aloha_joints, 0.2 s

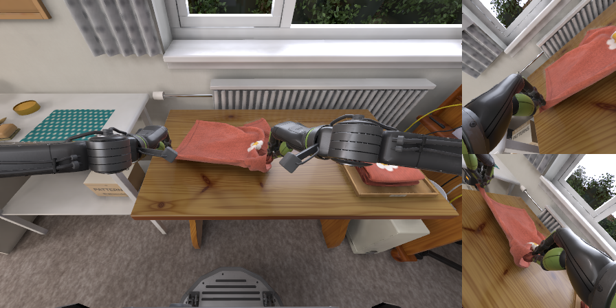R joints 90 59 -89 138 47 -63 64, 424 -121 142, 21 10 -97, 88 42 23, 0, tips 16 43 124, 23 54 127, 4 46 124, -13 47 122, -28 49 109. L joints 105 60 -117 133 31 -62 87, 470 197 101, 26 -2 -96, -96 9 -26, 0, tips 12 -50 121, 21 -45 123, 4 -54 127, -13 -47 121, -28 -49 109. Torso joints 285. Base. Head 0 49. Camera 99 0 511, 66 0 -75, 0 -100 0
[1.830, 1.056, -2.034, 2.318, 0.544, -1.083, 1.519, 0.00, 0.012, -0.050, 0.121, 0.021, -0.045, 0.123, 0.004, -0.054, 0.127, -0.013, -0.047, 0.121, -0.028, -0.049, 0.109, 1.575, 1.025, -1.551, 2.402, 0.827, -1.108, 1.116, 0.00, 0.016, 0.043, 0.124, 0.023, 0.054, 0.127, 0.004, 0.046, 0.124, -0.013, 0.047, 0.122, -0.028, 0.049, 0.109, 0.285, 0.000, 0.000, 0.000, -0.002, 0.851]

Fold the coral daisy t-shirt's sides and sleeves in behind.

[1.796, 1.087, -2.061, 2.362, 0.500, -1.084, 1.521, 0.00, 0.021, -0.083, 0.100, 0.019, -0.028, 0.113, 0.005, -0.038, 0.119, -0.013, -0.047, 0.122, -0.028, -0.049, 0.109, 1.539, 1.024, -1.575, 2.438, 0.785, -1.121, 1.146, 0.00, 0.021, 0.084, 0.099, 0.018, 0.025, 0.112, 0.005, 0.036, 0.118, -0.013, 0.047, 0.122, -0.028, 0.049, 0.109, 0.286, 0.000, 0.000, 0.000, -0.002, 0.851]
